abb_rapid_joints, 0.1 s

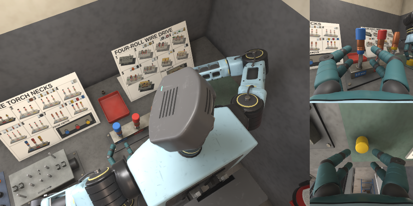R joints 70 56 -100 117 -99 78 -26, 320 -199 57, -26 1 -97, -3 -100 0, 47, tips 18 -31 131, 19 32 131, -19 31 132, -19 -31 131. L joints 30 56 -121 113 -101 -91 -141, 290 151 120, 90 -38 22, -39 -92 0, 42, tips 19 29 131, 19 -30 132, -19 -29 131, -19 29 131. Torso joints 776. Base. Camera -88 165 1079, 45 -23 -86, -49 -87 -2
T_ROB_R: MoveAbsJ [69.9,56.4,-100.1,117.0,-99.0,78.2,-26.5], vmax, fine, tool0;
T_ROB_R: g_MoveTo 47.0;
T_ROB_R: Set_thumb [18.2,-31.5,131.2];
T_ROB_R: Set_index [18.6,31.7,130.8];
T_ROB_R: Set_middle [-18.6,31.1,131.6];
T_ROB_R: Set_ring [-18.6,-30.8,131.0];
T_ROB_L: MoveAbsJ [29.5,55.9,-120.8,112.5,-101.3,-91.1,-141.0], vmax, fine, tool0;
T_ROB_L: g_MoveTo 42.2;
T_ROB_L: Set_thumb [18.6,28.8,131.1];
T_ROB_L: Set_index [18.6,-29.6,131.5];
T_ROB_L: Set_middle [-18.6,-28.6,131.4];
T_ROB_L: Set_ring [-18.6,28.9,131.1];
Set_torso [776.0];
Set_base [0.0,0.0,0.0];

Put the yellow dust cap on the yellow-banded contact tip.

T_ROB_R: MoveAbsJ [69.1,55.9,-100.5,116.2,-99.8,77.2,-26.6], vmax, fine, tool0;
T_ROB_R: g_MoveTo 46.7;
T_ROB_R: Set_thumb [18.2,-31.3,131.2];
T_ROB_R: Set_index [18.6,31.4,130.8];
T_ROB_R: Set_middle [-18.6,31.2,131.6];
T_ROB_R: Set_ring [-18.6,-31.2,131.6];
T_ROB_L: g_MoveTo 41.9;
T_ROB_L: Set_index [18.6,-29.2,131.5];
T_ROB_L: Set_middle [-18.6,-28.4,131.1];
T_ROB_L: Set_ring [-18.6,29.2,131.1];
Set_base [-0.1,0.0,0.0];
